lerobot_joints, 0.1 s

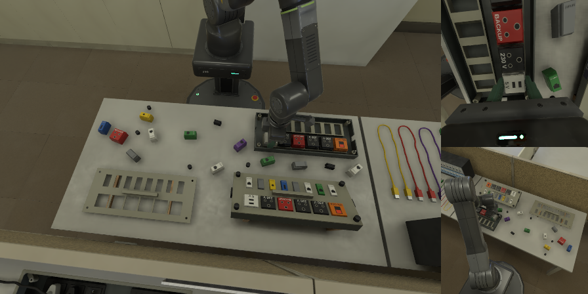R joints -34 47 94 0 38 -55, 484 209 751, 0 0 -100, 100 0 0, 44. Torso joints 380. Base. Camera 843 76 1430, -41 -6 -91, -10 99 -2
{"j1.pos": -34.2, "j2.pos": 47.4, "j3.pos": 94.3, "j4.pos": -0.3, "j5.pos": 38.2, "j6.pos": -55.3, "grip.pos": 40, "t1.pos": 380.0, "forward.pos": 0.0, "left.pos": 0.0, "turn_left.pos": 0.0}

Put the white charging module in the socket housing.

{"j1.pos": -34.2, "j2.pos": 47.7, "j3.pos": 94.3, "j4.pos": -0.2, "j5.pos": 38.0, "j6.pos": -55.4, "grip.pos": 52, "t1.pos": 379.9, "forward.pos": 0.0, "left.pos": -0.1, "turn_left.pos": 0.0}
